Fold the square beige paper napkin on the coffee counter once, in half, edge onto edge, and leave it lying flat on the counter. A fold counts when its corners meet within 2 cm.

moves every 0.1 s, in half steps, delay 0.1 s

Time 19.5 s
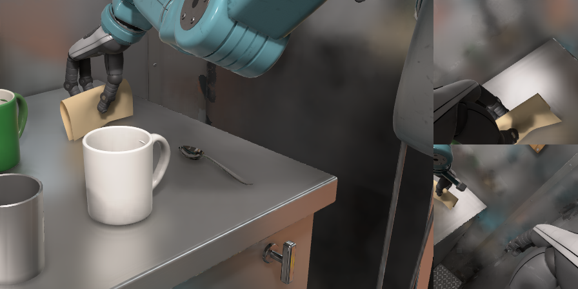C524 R541547505500600500429500571096t515488623i521606624m504606625e604554480 L456591492500600500590500457000t516459622i521446624m504442624e504539413

hold
hold
Lt500496499
L500498500502500503500m500501499
L497492499508500516500
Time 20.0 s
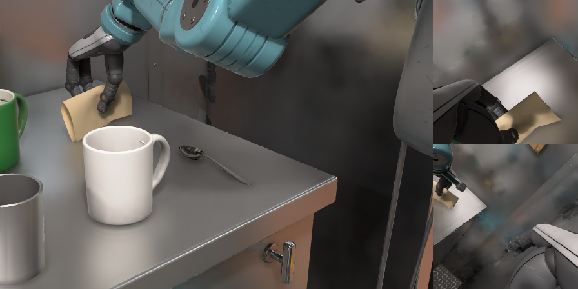C524 R541547505500600500429500571096t515488623i521606624m504606625e604554480 L456591493500600500590500457000t516459622i520445624m504444624e504539413

L496488501514500529500m500501500
L494490502515500533500t500497499
L492496506516500535500
L490502507516500535500
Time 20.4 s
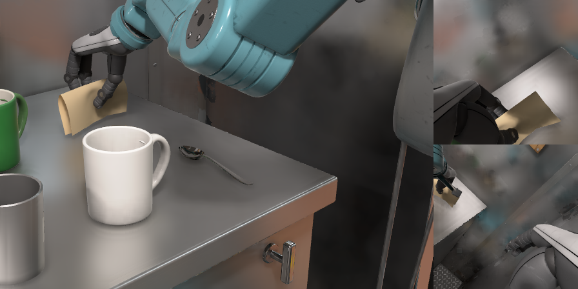C524 R541547505500600500429500571096t515488623i521606624m504606625e604554480 L454589493480597510588522458000t516459622i520445624m504445624e507544407

L491506504516500535500t500498500
L496512501516500535500i500503500
L503516498518500534500t500499500
L514518496517500532500i500502500e518514488
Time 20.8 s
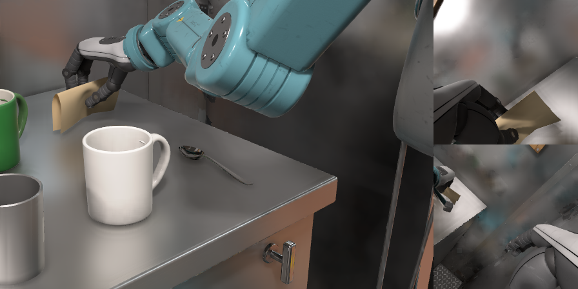C524 R541547505500600500429500571096t515488623i521606624m504606625e604554480 L451591494456587521579548462000t516459623i520445625m504445624e512548405

L521516491514500529500t500500501
L521514488512500526500t500501501i501500500
L524514489510500522500m500500501
L523512492507500514500
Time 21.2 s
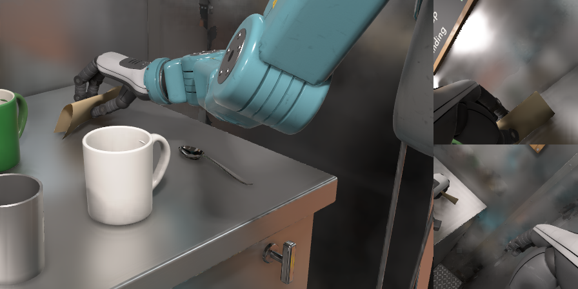C524 R541547505500600500430500571096t515488623i521606624m504606625e604554480 L455593493440575529567567468000t515461624i521446625m504445624e515551403

L519508492t500501500
L508504494501500502500
hold
hold
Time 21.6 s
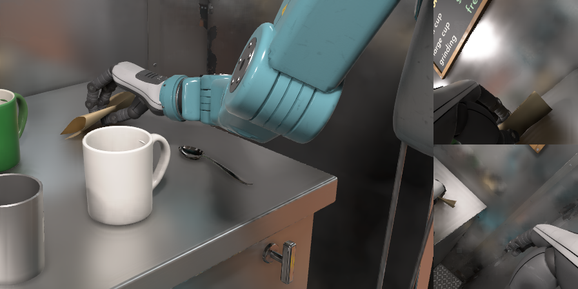C524 R541547505500600500429500571096t515488623i521606624m504606625e604554480 L458595491436571531564571470001t515462624i521446625m504445625e517551402

hold
L503498498493500486500t500501500i500499500m500499500
L509494496487500473500t500510501i500490502m499490501
L514492493482500466500t500522501i500478502m500479501
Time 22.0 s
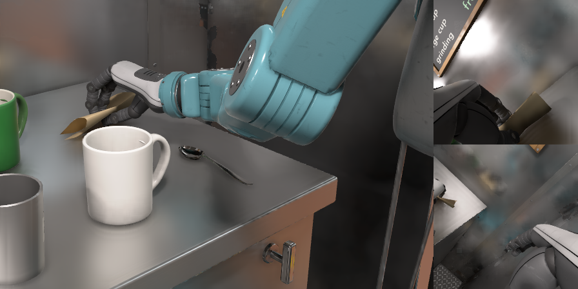C524 R541547505500600500429500571096t515488623i521606624m504606625e604554480 L459594491443578527570563467006t515464624i521443625m504442626e517552400

L519494492482500466500t500527500i499477500m500477500
L521496491484500465500i500479498
L521500488484500465500t500513499i500487499m500488499
L519504489484500465500t500509500i500493500
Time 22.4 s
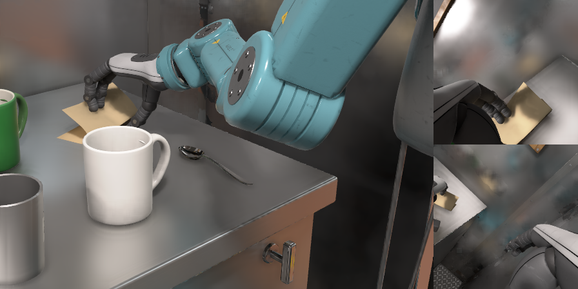C524 R541547505500600500429500571096t515488623i521606624m504606625e604554480 L464594488465592517583539460056t515489624i521417625m504419626e516552398

L514506493482500466500t500507499i500498500
L509508496482500466500t500504500
L504510499484500465500t500499500
L500512500484500465500
